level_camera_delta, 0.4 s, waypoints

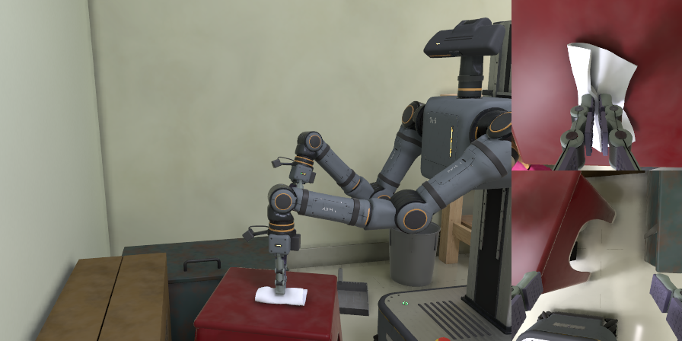R 101 433 1405, -31 92 -25, -16 21 96, 106. L 55 536 1081, -2 100 -6, 25 6 97, 4. Camera 1007, 0 21 98, 100 2 0

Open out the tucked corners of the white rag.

R500500500 L500470501518500495499
